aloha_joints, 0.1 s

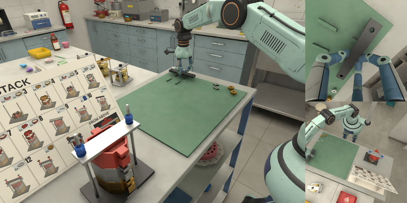R joints 22 53 51 3 69 67, 610 -246 36, 0 0 -100, 0 -100 0, 16, tips 0 -24 147, 8 10 142, -6 10 142. Torso joints 280. Base. Camera 49 588 476, 59 -61 -53, -74 -67 -5
[0.376, 0.930, 0.888, 0.048, 1.201, 1.176, 0.11, 0.000, -0.024, 0.147, 0.008, 0.010, 0.142, -0.006, 0.010, 0.142, 0.280, 0.000, 0.000, 0.000]

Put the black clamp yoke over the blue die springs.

[0.359, 0.862, 0.944, 0.046, 1.213, 1.162, 0.01, 0.000, -0.005, 0.138, 0.001, 0.001, 0.136, 0.002, -0.001, 0.135, 0.280, 0.000, 0.000, 0.000]
